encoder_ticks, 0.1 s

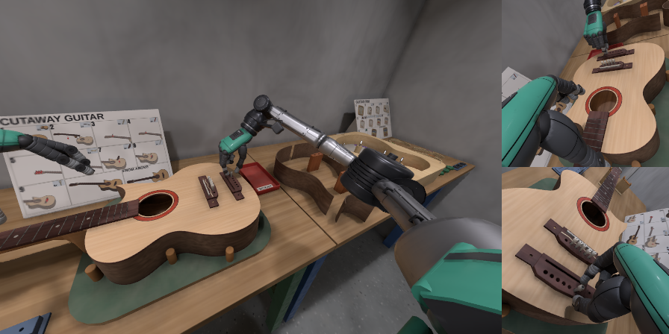R joints 87 44 -64 68 112 -88 -67, 572 -210 996, 1 3 -100, -3 100 3, 9, tips 15 31 124, 16 65 126, 6 44 71, -10 41 61, -21 38 56. L joints 66 51 -28 105 100 -83 -9, 483 154 1102, -6 -27 -96, -53 82 -20, 96, tips 15 12 123, 21 -106 124, 4 -106 125, -13 -107 122, -28 -104 102. Torso joints 232. Base. Camera 145 -42 1304, 74 -41 -54, -45 -89 6
3038,2550,1317,2822,3319,1042,1281,9,15,31,124,16,65,126,6,44,71,-10,41,61,-21,38,56,2795,2633,1728,3243,3187,1101,1942,96,15,12,123,21,-106,124,4,-106,125,-13,-107,122,-28,-104,102,232,0,0,2048

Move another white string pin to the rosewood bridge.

3048,2548,1322,2820,3320,1031,1289,9,15,30,124,16,64,126,6,44,72,-10,41,63,-21,39,57,2795,2633,1728,3244,3187,1102,1942,96,15,12,123,21,-106,124,4,-106,125,-13,-107,122,-28,-104,102,232,0,0,2048
